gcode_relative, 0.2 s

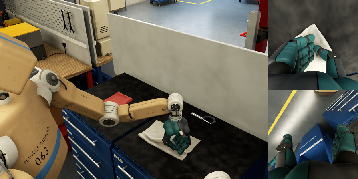R 659 -242 179, 0 0 -100, 0 100 0, 156, tips 0 -96 181, 43 93 184, 14 93 184, -14 93 184, -43 93 184. L 593 363 29, 2 1 -100, -95 -30 -2, 0, tips 0 13 180, 43 -6 183, 14 -5 183, -14 -6 183, -43 -5 183. Camera 522 -673 1001, -10 85 -52, 99 7 -7

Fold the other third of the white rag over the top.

T1 G91 G1 X0.0 Y0.1 Z0.0
T2 G91 G1 X-2.7 Y-0.4 Z-0.2 A-0.2 B0.0 C-0.3 S0.0
